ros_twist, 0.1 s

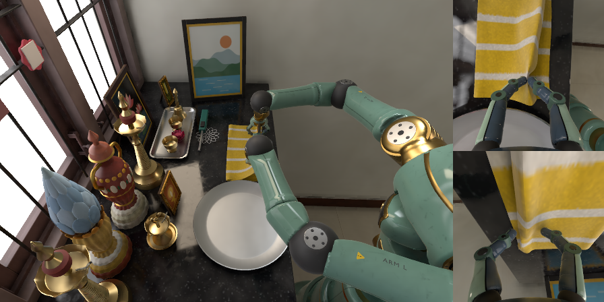R 346 -436 18, -1 -25 -97, 100 0 -1, 28, tips 0 -19 97, 0 19 97. L 361 -267 50, -3 -50 -87, -100 0 3, 0, tips 0 4 98, 0 -6 99. Camera 421 257 644, 4 -69 -72, -100 -4 -1

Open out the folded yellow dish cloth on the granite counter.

right_twist: {linear: {x: 0.000, y: 0.000, z: 0.000}, angular: {x: 0.00, y: 0.00, z: 0.00}}
right_gripper: {position: 0.017}
right_thumb: {thumb_x: 0.000, thumb_y: 0.000, thumb_z: 0.000}
right_index: {index_x: 0.000, index_y: 0.000, index_z: 0.000}
left_twist: {linear: {x: 0.000, y: 0.000, z: 0.000}, angular: {x: 0.00, y: 0.00, z: 0.00}}
left_gripper: {position: 0.000}
left_thumb: {thumb_x: 0.000, thumb_y: 0.000, thumb_z: 0.000}
left_index: {index_x: 0.000, index_y: 0.000, index_z: 0.000}
